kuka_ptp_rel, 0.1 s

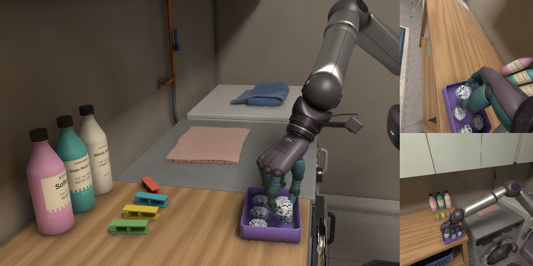R joints -31 56 47 71 109 -38 -132, 433 577 71, 1 2 -100, 64 77 2, 20, tips 15 22 124, 15 69 125, 7 46 62, -10 42 56, -22 42 51. Torso joints 674. Camera 379 1281 474, 28 -90 -33, -96 -28 -5

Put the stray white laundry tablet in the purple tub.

PTP_REL {A1 -0.04, A2 0.32, A3 -0.29, A4 0.06, A5 -0.34, A6 0.40, A7 0.28}
GRIP(4.7)
